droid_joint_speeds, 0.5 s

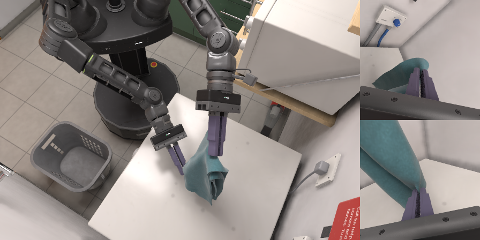R joints -3 70 31 75 31 -40 108, 801 90 942, 92 19 -35, 21 -98 3, 5. L joints -31 48 -55 60 72 36 155, 839 154 1188, 85 -30 -44, 0 -82 57, 6. Torso joints 548. Camera 1028 4 1810, -42 13 -90, 27 96 1

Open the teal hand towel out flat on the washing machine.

[-0.10, -0.19, -0.20, 0.07, 0.10, 0.15, -0.49, 1.00, 0.08, 0.02, -0.06, -0.08, -0.11, 0.03, -0.05, 0.96, 0.000]
